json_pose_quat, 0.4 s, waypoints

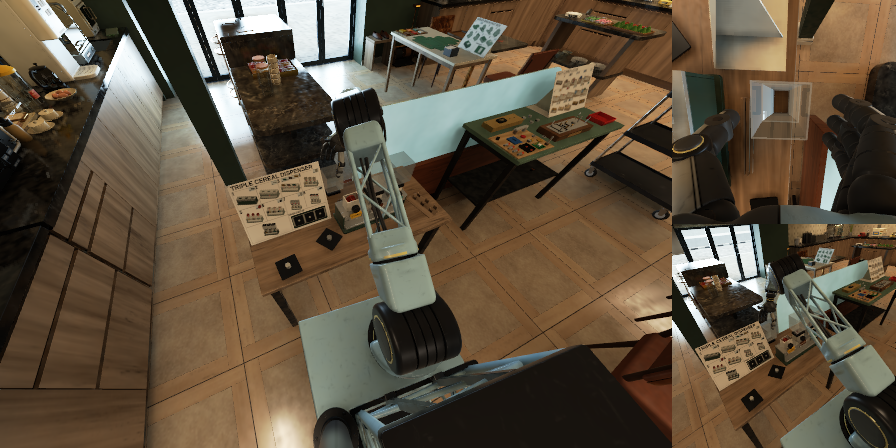R 913 -82 187, -2 25 -97, 100 10 0, 122, tips 0 -74 176, 30 72 178, 0 71 178, -30 71 178. Base. Camera 11 181 938, 57 -18 -80, -30 -96 0
{"arm": {"position": [0.913, -0.082, 0.187], "rotation": [0.095, -0.665, -0.735, -0.086], "gripper": 0.122, "thumb": [0.000, -0.074, 0.176], "index": [0.030, 0.072, 0.178], "middle": [0.000, 0.071, 0.178], "ring": [-0.030, 0.071, 0.178]}, "base": [0.000, 0.000, 0.000]}

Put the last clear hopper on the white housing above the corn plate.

{"arm": {"position": [0.909, -0.080, 0.127], "middle": [0.000, 0.072, 0.178]}}
